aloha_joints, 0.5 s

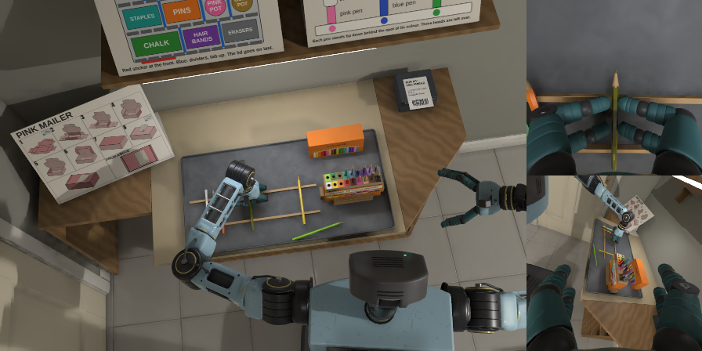R joints 10 61 21 129 -54 80 -156, 356 -181 318, 15 88 -45, 87 10 49, 112, tips 19 -66 131, 19 66 131, -19 66 131, -19 -66 131. L joints 36 67 -43 100 -109 89 -55, 449 376 6, 0 0 -100, 18 -98 0, 7, tips 19 12 108, 19 -12 108, -19 -12 109, -19 12 109. Torso joints 605. Base. Camera -169 115 1729, 38 12 -92, 6 -99 -10
[0.628, 1.164, -0.752, 1.741, -1.908, 1.546, -0.958, 0.06, 0.019, 0.012, 0.108, 0.019, -0.012, 0.108, -0.019, -0.012, 0.109, -0.019, 0.012, 0.109, 0.168, 1.073, 0.371, 2.259, -0.945, 1.399, -2.725, 1.00, 0.019, -0.066, 0.131, 0.019, 0.066, 0.131, -0.019, 0.066, 0.131, -0.019, -0.066, 0.131, 0.605, 0.000, 0.000, 0.000]

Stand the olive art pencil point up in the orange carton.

[0.629, 1.164, -0.751, 1.741, -1.906, 1.549, -0.959, 0.00, 0.019, 0.006, 0.107, 0.019, -0.005, 0.106, -0.019, -0.005, 0.106, -0.019, 0.006, 0.106, 0.171, 1.075, 0.368, 2.258, -0.944, 1.398, -2.725, 1.00, 0.019, -0.066, 0.131, 0.019, 0.066, 0.131, -0.019, 0.066, 0.131, -0.019, -0.066, 0.131, 0.605, 0.000, 0.000, 0.000]
